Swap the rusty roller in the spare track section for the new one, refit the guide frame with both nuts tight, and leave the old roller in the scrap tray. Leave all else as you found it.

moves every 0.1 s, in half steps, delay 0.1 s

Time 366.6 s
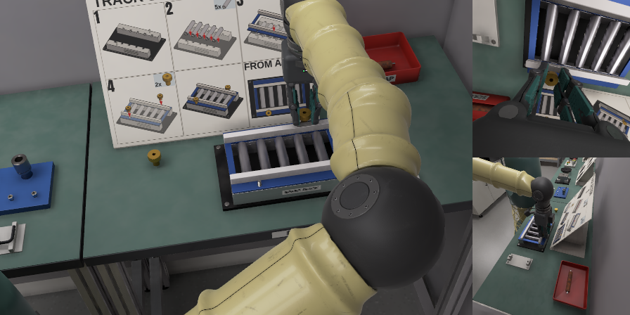C548 R519689449500600500401500511022e525614330

R499500501500570500500
R499500501500570500500
R499500501500570500500
R499500501500570500500
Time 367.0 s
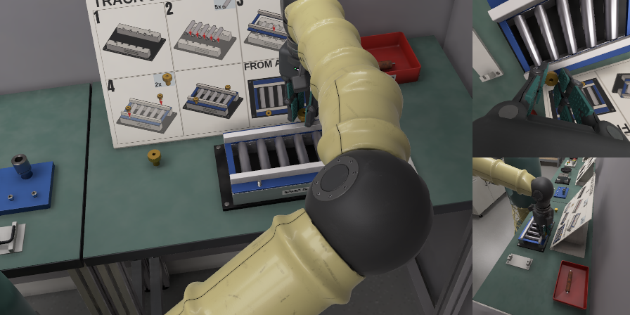C548 R519689449500600500421500561022e521608331

R499500501500570500500
R500500500500570500500
R500500500500570500500
R500500500500570500500
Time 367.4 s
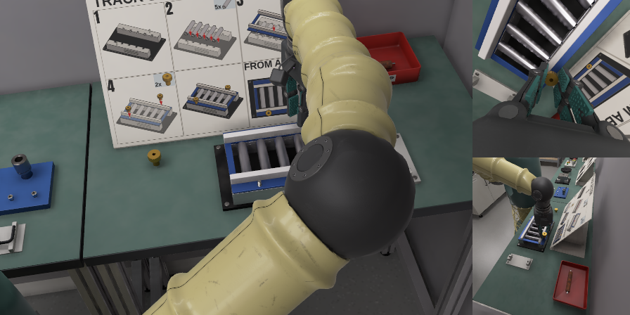C548 R519689449500600500463500593022e517602333

R499500501500570500500
R499500501500570500500
R499500501500570500500
R500500500500570500500
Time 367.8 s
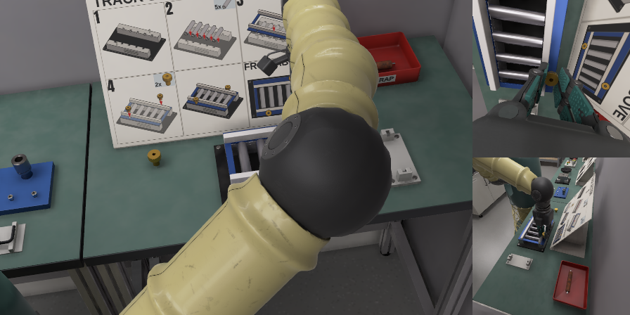C548 R519689449500600500517500599022e511597335

R500500500499570499500
R499500501499570499500
R499500501500570500500
R500500500500570500500
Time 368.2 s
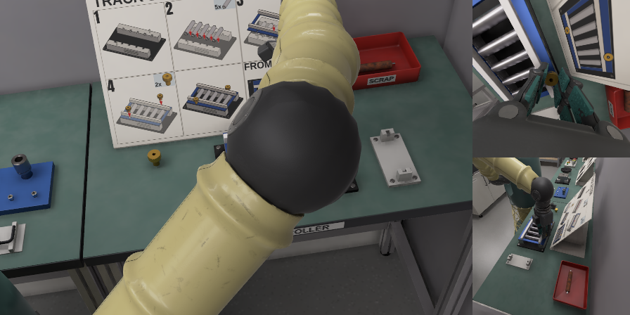C548 R519689449500600500565500576022e504591337

R500500500500570500500
R500500500499570499500
R499500501499570499500
R499500501500566500500
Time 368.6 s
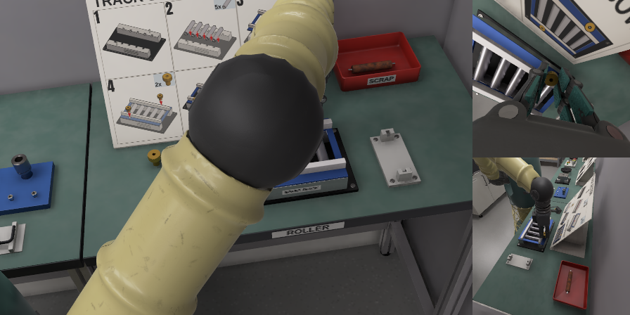C548 R519689449500600500595500531022e495585341

R500500500500542500500
hold
R500500500500502500500
hold
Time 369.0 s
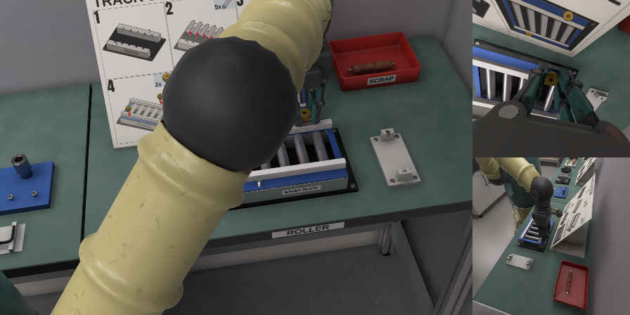C548 R519689449500600500599500512022e492584342

R500500500500500500515
R500500500500500500513
hold
hold
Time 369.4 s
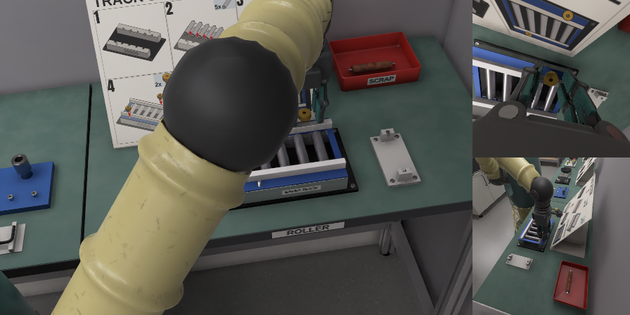C548 R519689449500600500599500512036e492584342

hold
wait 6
R499500501500488500500
R499500501500464500500
R500500500500446500500
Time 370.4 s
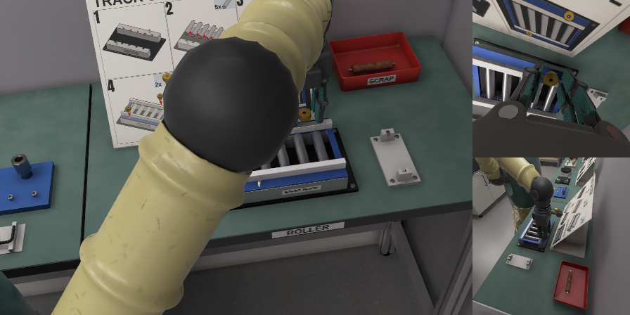C548 R519689450500600500598500520035e495585341

R501500499500440500500
R500500500500440500500
R499500499500440500500
R499500499500440500500
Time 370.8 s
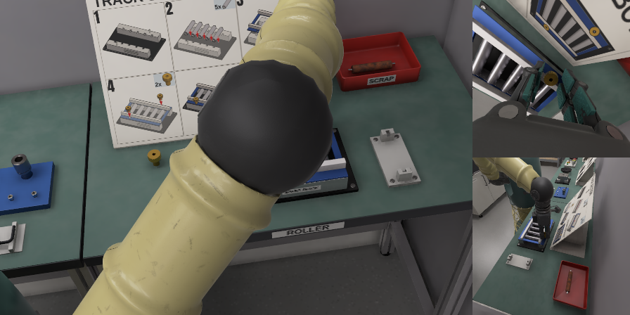C548 R519689449500600500579500561035e502590338

R500500500500440500500
R499500501500440500500
R499500501500440500500
R500500500500442500500
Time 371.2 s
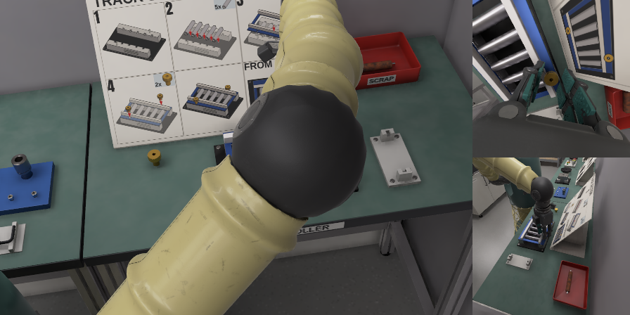C548 R519689449500600500543500590035e509595335

R500500500500442500500
R500500500500440500500
R500500500500440500500
R500500500500440500500
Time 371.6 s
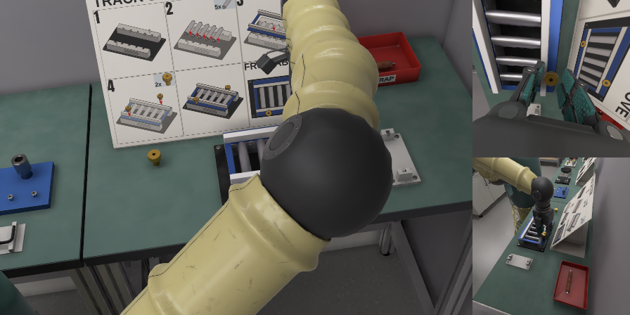C548 R519689449500600500498500600035e515600333

R500500500499440499500
R499500501500440500500
R500500500500440500500
R500500500500442500500
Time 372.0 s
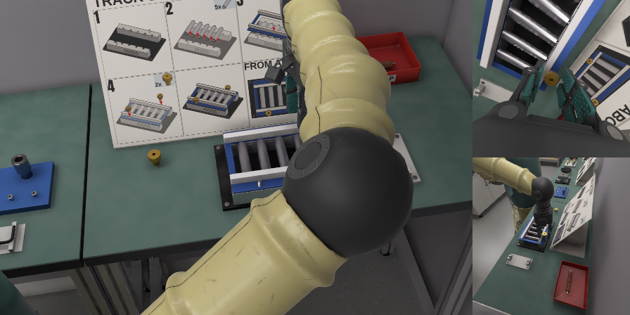C548 R519689449500600500453500588035e519605332

R499500501500442500500
R499500501500440500500
R499502499499440501500
R499500499499440499500
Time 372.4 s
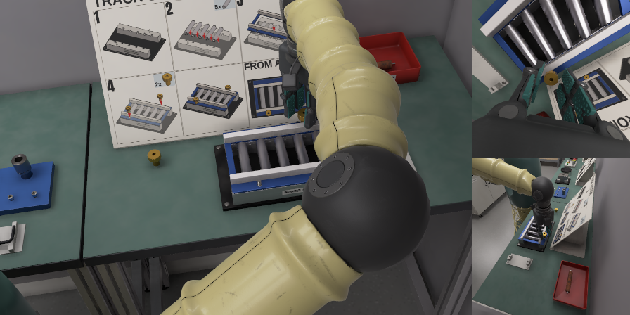C548 R519689449500600500419500558035e523611331

R499500499500440500500
R499498501500440500500
R501500501500440500500
R499500501500440500500
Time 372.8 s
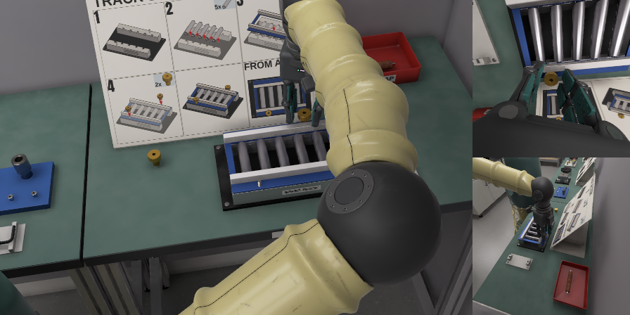C548 R519689449501600500401501515035e526615330

R497500500500452500500
R500500500500476500500
hold
hold
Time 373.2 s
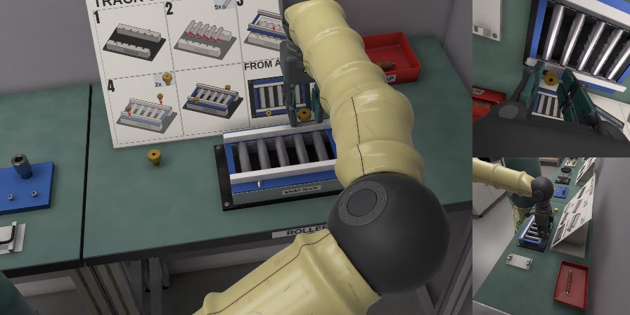C548 R519689449501600500401501487035e528618330

hold
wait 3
R499500499500500500465
hold
hold
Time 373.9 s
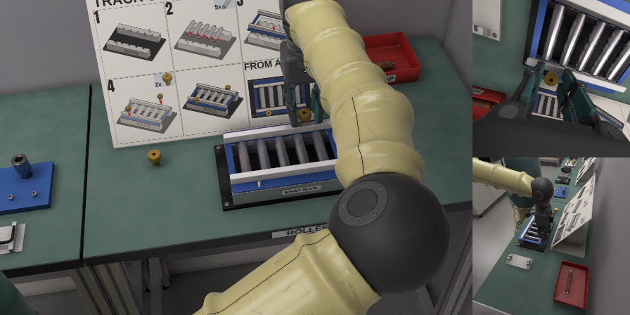C548 R519689449500600500401500487023e528618330

hold
hold
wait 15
R500498500499516499500
R500498500500546500500
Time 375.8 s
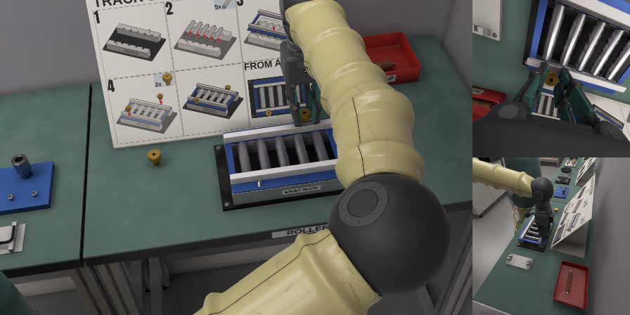C548 R519689449500600500401500489022e527617330

R500500500500570500500
R500500500499578499500
R499500501500578500500
R499498501500576500500
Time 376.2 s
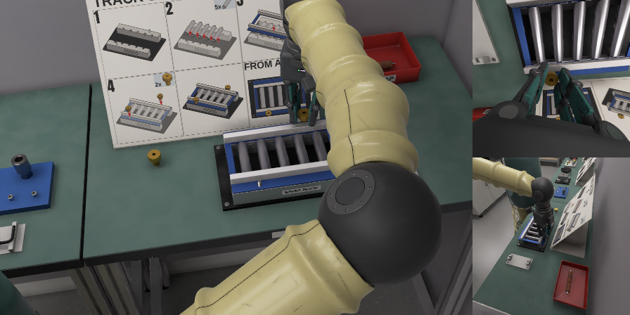C548 R519689449500600500408500540022e524612331

R499498501500576500500
R499498501500578500500
R499498501500578500500
R497498500500578500500
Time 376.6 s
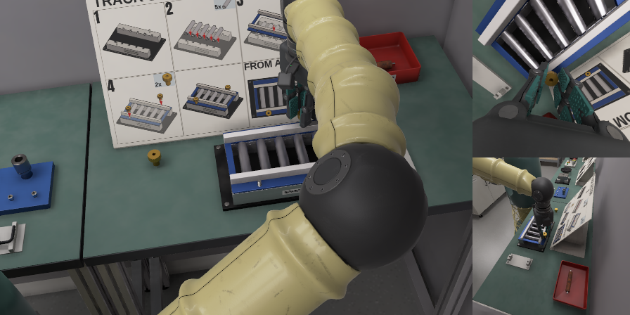C548 R519689449500600500447500585022e519605332

R497498500500578500500
R499498501500576500500
R499498501500576500500
R499498501500578500500
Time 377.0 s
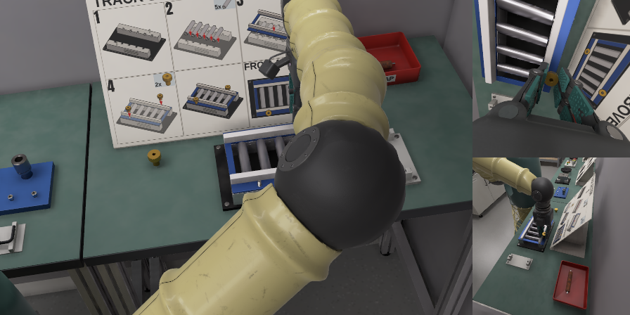C548 R519689449500600500503500600022e513599334

R497498500500578500500
R497498500500576500500
R499498501500576500500
R499498501500578500500
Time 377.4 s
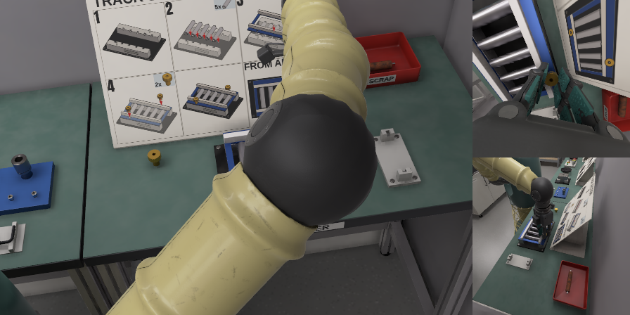C548 R519689449500600500559500581022e506593336

R499498501499578499500
R499498501500578500500
R499498501500578500500
R499498501500562500500
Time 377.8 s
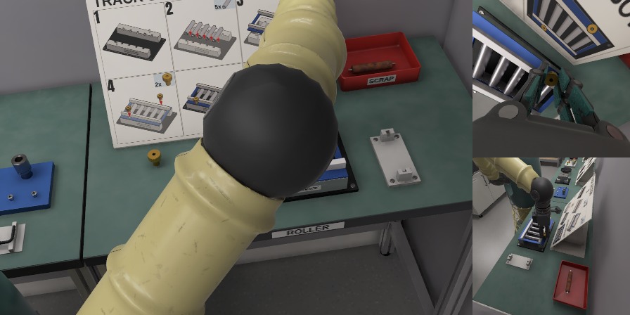C548 R519689449500600501595500533022e497586340

R499498501500530500500
hold
hold
R500500500500500500514
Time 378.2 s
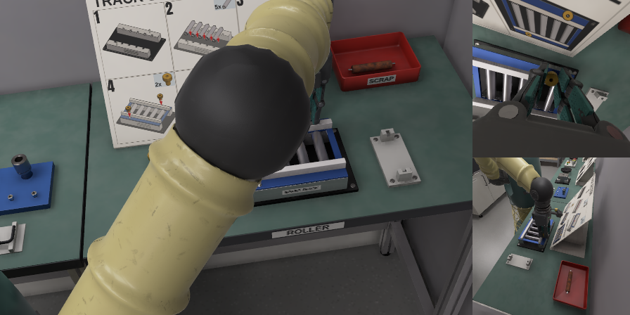C548 R519689449500600501599500512022e495585341

R500500500500500500513
hold
hold
hold
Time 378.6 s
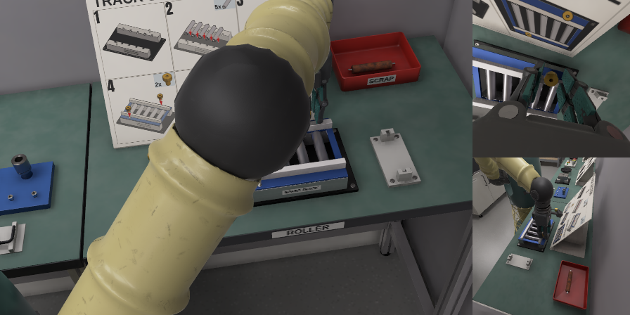C548 R519690449500600501599500512035e495585341

hold
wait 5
R499500501500488500500
R499500501500464500500
R500500500500446500500
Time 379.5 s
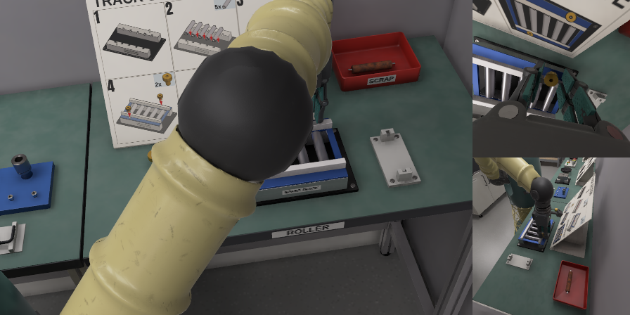C548 R519690450500600500597500525035e497586340

R501500499500440500500
R499498499500440500500
R499498499500440500500
R500500500500440500500
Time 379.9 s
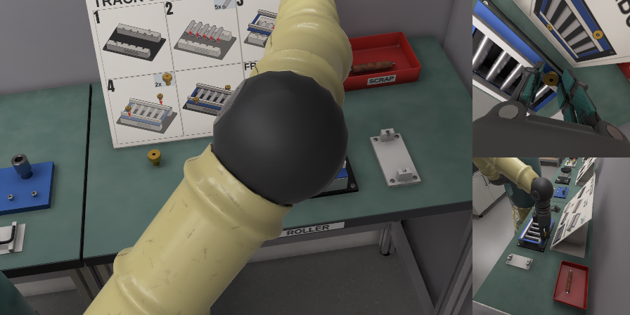C548 R519689449500600500575500566035e504591337

R500502500500442500500
R499500501500442500500
R499498501500440500500
R500500500500440500500
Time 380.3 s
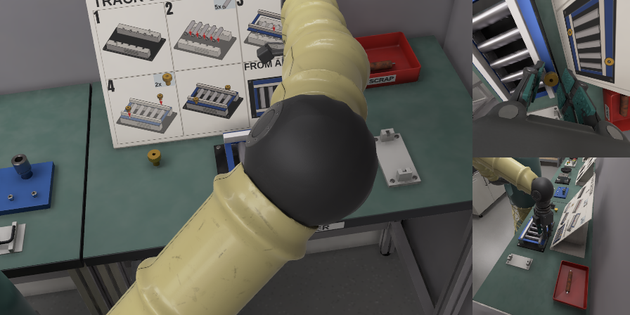C548 R519689449500600500538500592035e511596335

R500502500500440500500
R500500500500440500500
R500498500500440500500
R500500500500440500500
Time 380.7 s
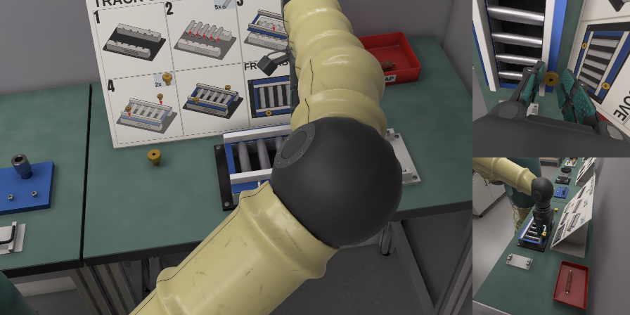C548 R519689449500600500492500600035e516602333

R500502500500440500500
R500500500500442500500
R499500499500442500500
R499500501499440499500
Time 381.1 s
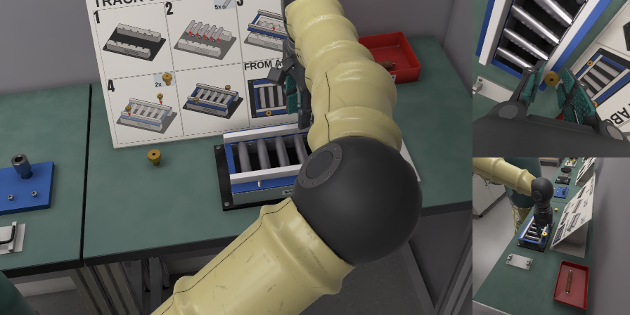C548 R519689449500600500449500586035e520607332

R500500500499440499500
R500500500500440500500
R499500499500440500500
R497500500499440501500
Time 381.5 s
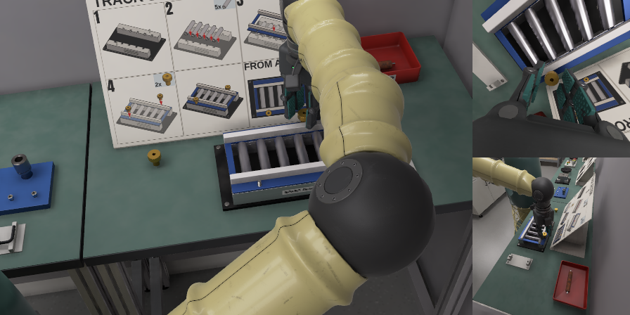C548 R520689449501600500416501554035e524612331

R499500501500440500500
R500500500500440500500
R500500500500440500500
R500500503500442500500
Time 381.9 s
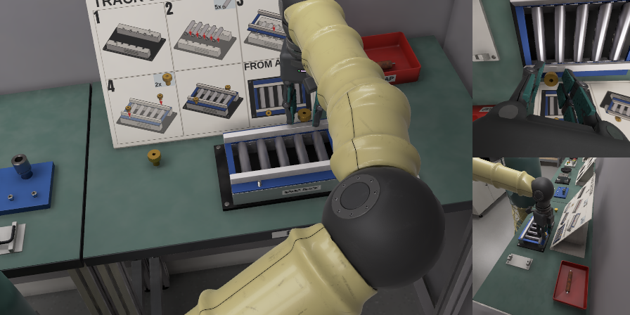C548 R519689449501600500400501510035e527617330

R499500501500452500500
R497500500500476500500
hold
hold
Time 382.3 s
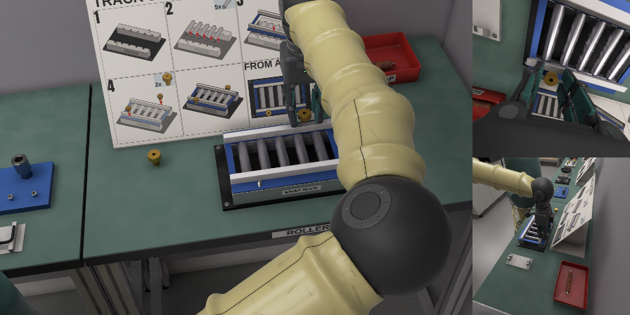C548 R519689449501600500401501488035e528619330

R500500500
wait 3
R500498500500500500465
hold
hold
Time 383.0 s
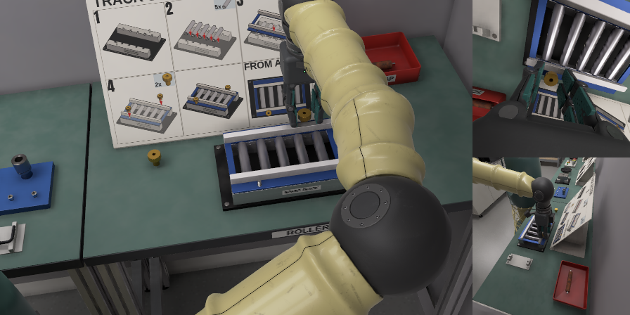C548 R519689449501600500401501488030e528619330

hold
hold
hold
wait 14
R500500500500514500500
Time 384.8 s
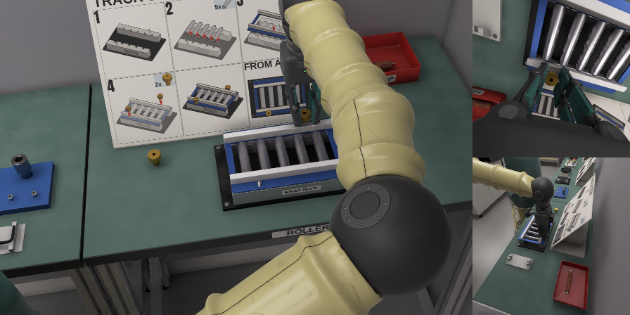C548 R519689449501600500401501488022e528619330

R500500500500546500500
R500500500500570500500
R499500501500576500500
R499500501500578500500
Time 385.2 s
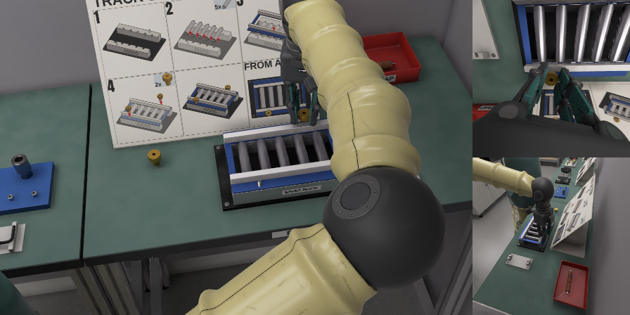C548 R519689449501600500406501533022e525614331

R499500501500578500500
R499500501500578500500
R500500500500576500500
R500500500500576500500
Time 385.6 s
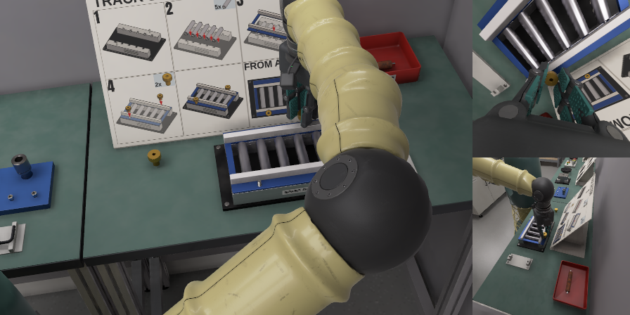C548 R519689449500600499441501581022e521608332

R500500500500578500500
R500500500500578500500
R499500501500578500500
R497500500500578500500
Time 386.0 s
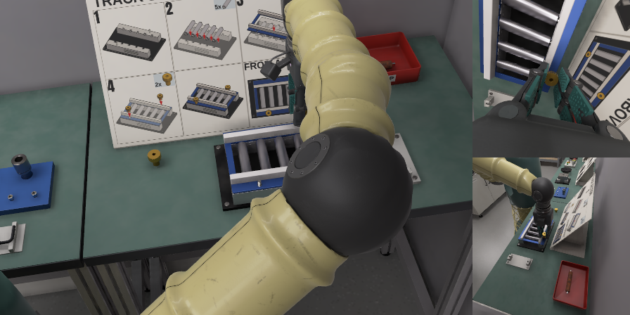C548 R519689449499600499497501600022e516602333

R497500500501576499500
R499500501500576500500
R499500501500578500500
R499500501500578500500
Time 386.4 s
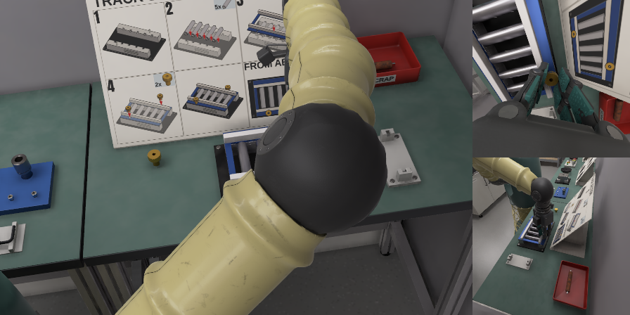C548 R519689449499600500554500584022e509595335

R499500501500576500500
R499500499500576500500
R499500501499578499500
R499500501499578499500
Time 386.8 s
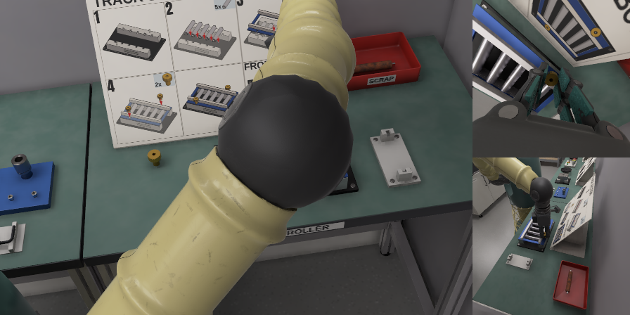C548 R519689449499600501592500540022e501589338

R499500501500562500500
R500500500500530500500
hold
hold
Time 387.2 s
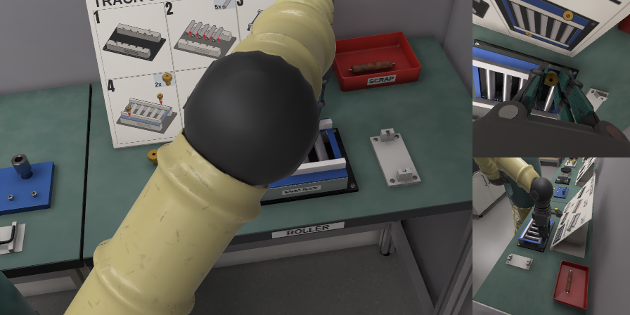C548 R519689449500600501599500512022e497586340

R500500500500500500514
R500500500500500500513
hold
hold
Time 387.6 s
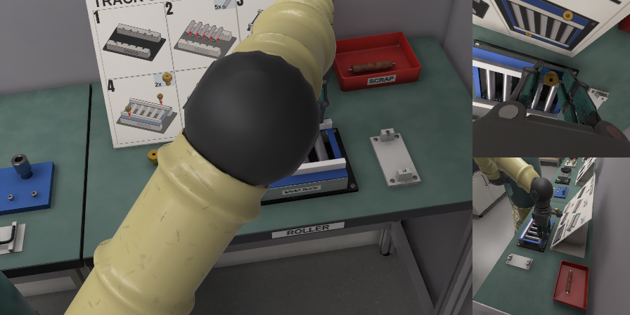C548 R519690449500600501599500512036e497586340

hold
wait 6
R499500501500488500500
R499500501500464500500
R500500500500446500500
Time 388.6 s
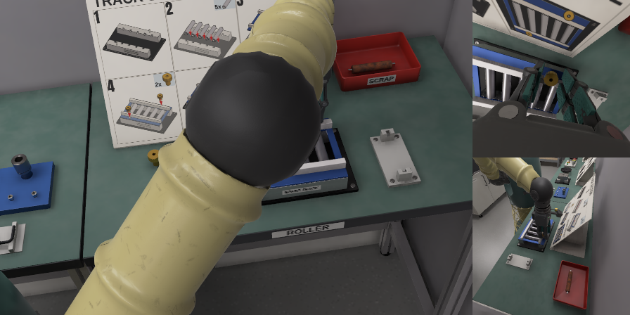C548 R519690449500600501598500520035e499587339

R499500499500440500500
R499500499500440500500
R500500500500440500500
R500500500500440500500
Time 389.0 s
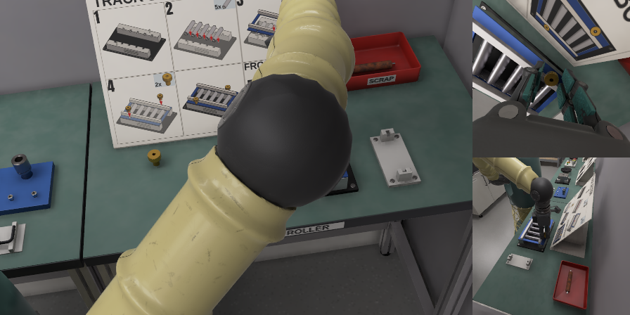C548 R519689449500600500579500561035e506592336

R499500501500440500500
R497498500500440500500
R499500501500442500500
R500500500500442500500
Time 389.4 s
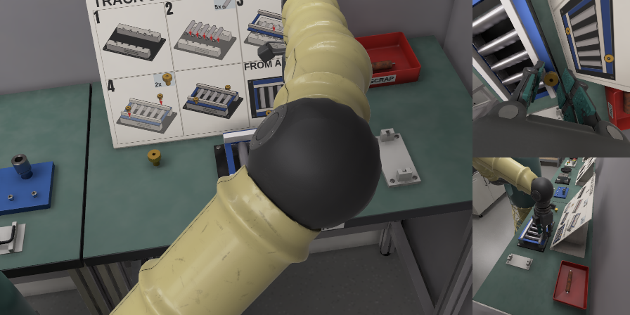C548 R519689449499600500543500590035e512598334

R500500500500440500500
R500500500500440500500
R500500500499440499500
R499500501500440500500
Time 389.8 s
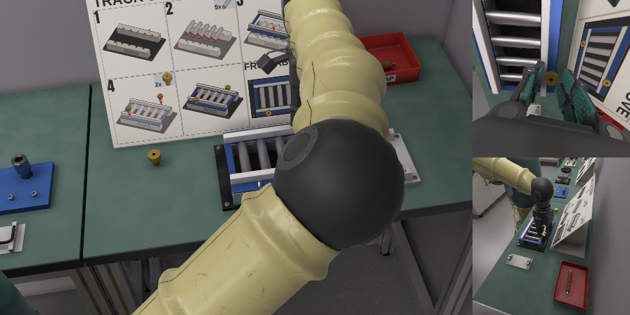C548 R519689449500600500498500600035e517603333

R499500499500440500500
R499502499500440500500
R499500501500440500500
R500500500500442500500
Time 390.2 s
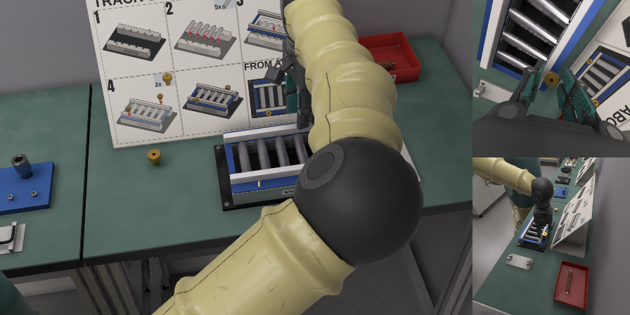C548 R519690449500600500453500588035e521608332

R500500500500442500500
R500500500500440500500
R499500501499440499500
R499500501499440499500
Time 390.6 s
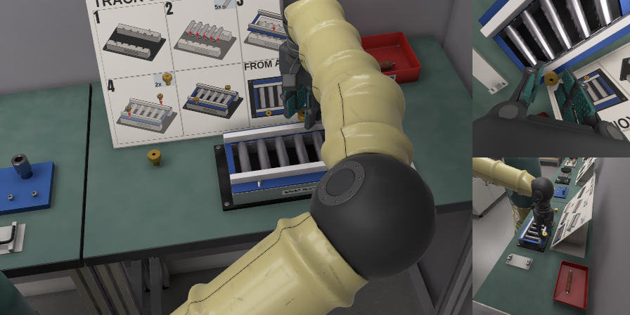C548 R519690449500600500419501559035e525613331

R500500500499440501500
R500500500500440500500
R501500499500440500500
R499498499500440500500
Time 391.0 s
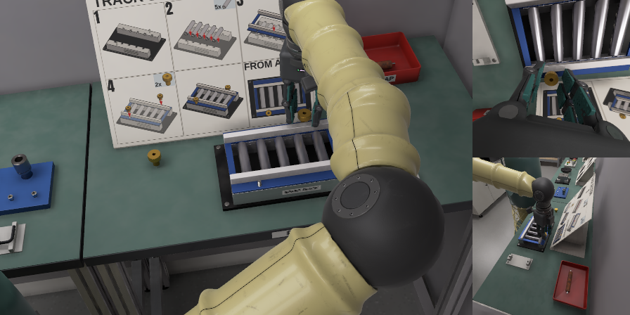C548 R519690449501600499401501516035e527617330

R500500500500452500500
R499500501500476500500
R499500501
hold
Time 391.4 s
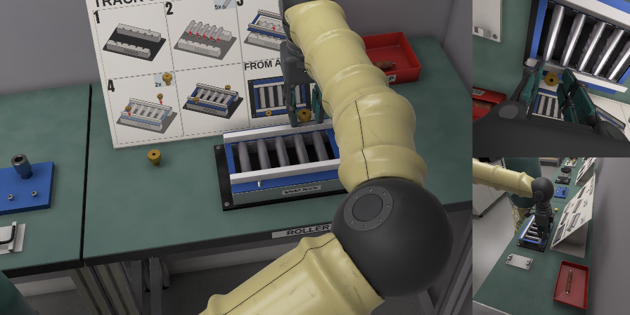C548 R519689449501600500401501487035e529619330

hold
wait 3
R500500500500500500465
hold
hold
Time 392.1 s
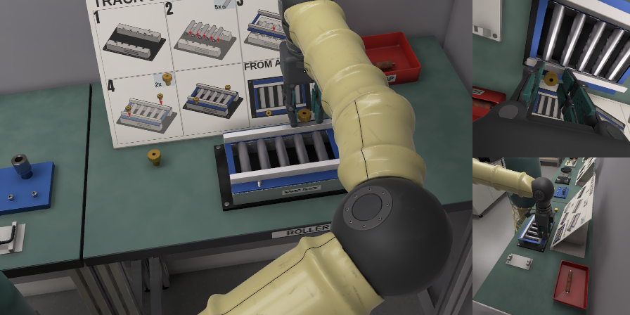C548 R519690449501600500401501488028e529619330

hold
hold
hold
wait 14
R500498500500516500500
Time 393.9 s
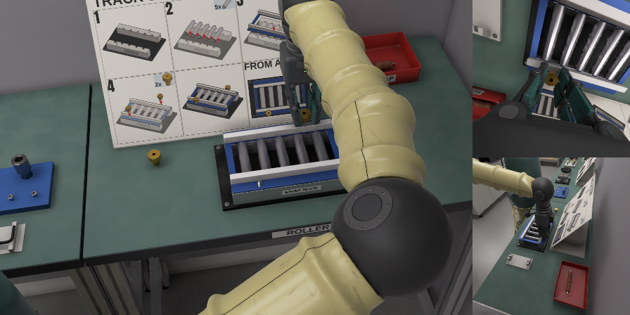C548 R519690449501600500401501488022e529619330

R500500500500546500500
R500500500500570500500
R499500501500578500500
R497500500500578500500
